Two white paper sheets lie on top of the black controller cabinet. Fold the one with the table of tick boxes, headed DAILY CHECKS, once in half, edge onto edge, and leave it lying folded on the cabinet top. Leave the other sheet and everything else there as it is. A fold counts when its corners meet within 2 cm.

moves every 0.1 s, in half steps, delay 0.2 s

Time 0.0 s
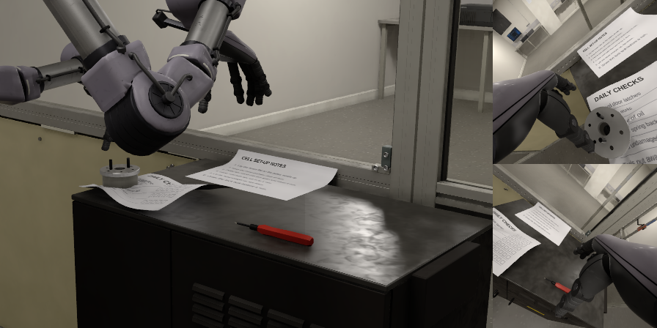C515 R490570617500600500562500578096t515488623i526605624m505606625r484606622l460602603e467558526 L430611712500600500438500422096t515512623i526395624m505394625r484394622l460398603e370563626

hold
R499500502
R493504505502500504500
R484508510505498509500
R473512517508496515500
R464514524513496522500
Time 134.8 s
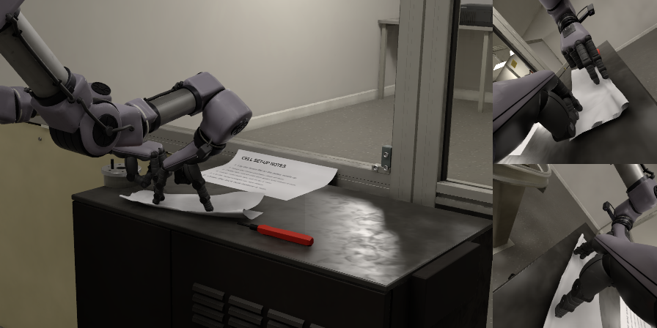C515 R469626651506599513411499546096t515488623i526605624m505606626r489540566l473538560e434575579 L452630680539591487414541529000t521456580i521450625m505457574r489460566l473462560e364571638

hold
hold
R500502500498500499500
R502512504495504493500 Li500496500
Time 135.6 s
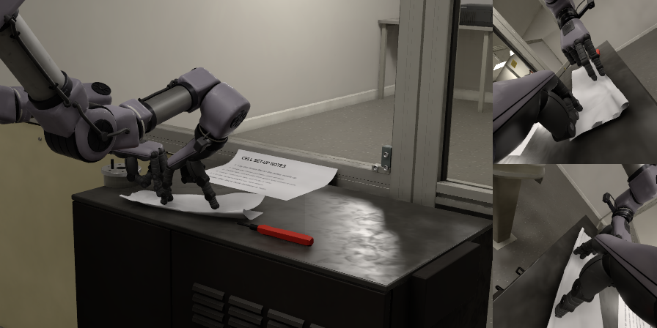C515 R472627650513599506416508553096t515488623i526605624m505606626r489540566l473538560e432575581 L452630680539591487414541529000t521456580i521450625m505457574r489460566l473462560e364571638

R501508493505508507500
R501508493506510508500
R500510494506510508500
R500508494506506508500
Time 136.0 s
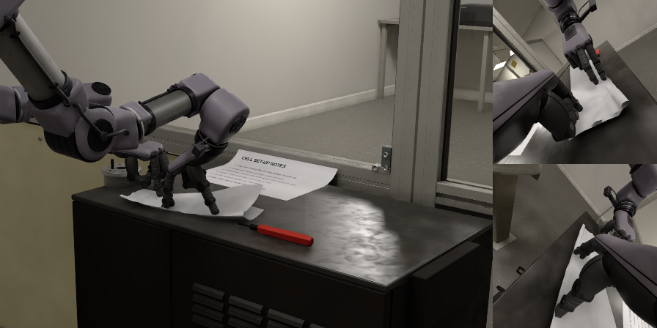C515 R472629649511599507418505557096t515488623i526606624m505606625r489540566l473538560e433576578 L452631680539591487414541529000t521456580i521451625m505457574r489460566l473462560e364571638

R501508496505502507500
R503506500502498504500
R506506502502494501500
R507506504502492501500
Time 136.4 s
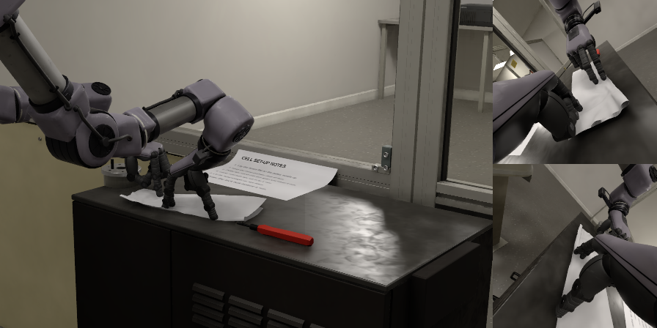C515 R472630649506599511420498560096t515488623i526606624m505607625r489540566l473538560e435577576 L452630680539591487414541529000t521456580i521451625m505457574r489460566l473462560e364571638

R507502504500494500500
R507490501500496500500
R511476499500496500500
R521470497495490493500
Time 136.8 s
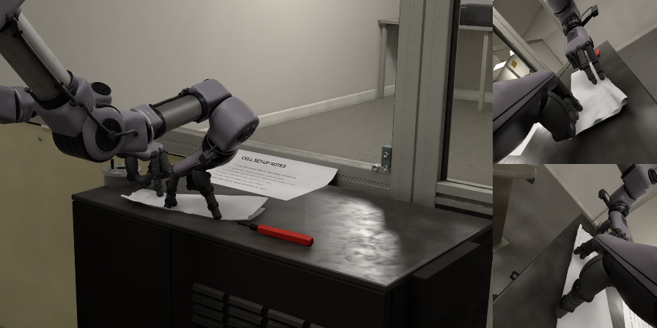C515 R473630650505599511417498556096t515487623i526606624m505606625r489540566l473538560e437574578 L452631680539591487414541529000t521456580i521450625m505457574r489460566l473462560e364571638

R525472498490484484500 Li500497500
R517482499492486488500
hold
Li500496501
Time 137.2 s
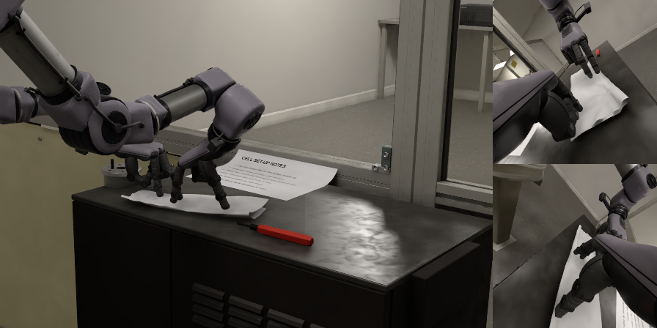C515 R478624649511599508413506549096t515488623i526605624m505606626r489540566l473538560e439571581 L452630680539591487414541529000t521456580i521451625m505457574r489460566l473462560e364571638

hold
hold
hold
R503514497500496497500 Li500495501
R505526497498492496500
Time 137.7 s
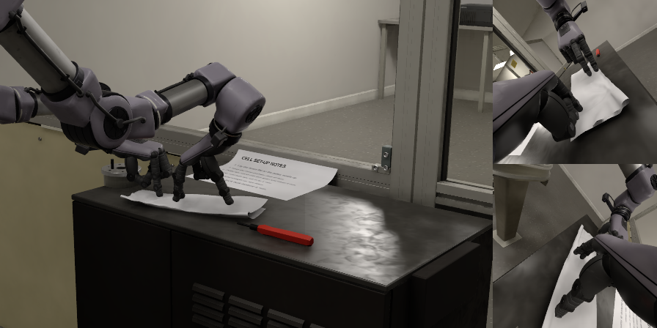C515 R478624649512599507413507548096t515488623i526605624m505606626r489540566l473538560e439571581 L452630680539591487414541529000t521456580i521451625m505457574r489460566l473462560e364571638

R504526495
R501518496500502500500
R500512494502508504500
R501508493505510507500
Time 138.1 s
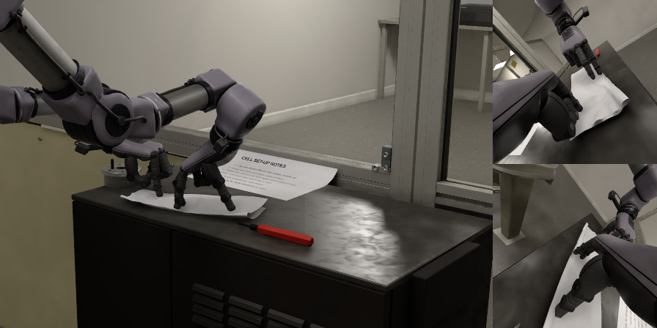C515 R479628648513599507411509545096t515488623i526605624m505606626r489540566l473538560e440570582 L452630680539591487414541529000t521456580i521451625m505457574r489460566l473462560e364571638

R501508493506512508500
R499508492505512509500
R500508494504508508500
R501506496503502505500
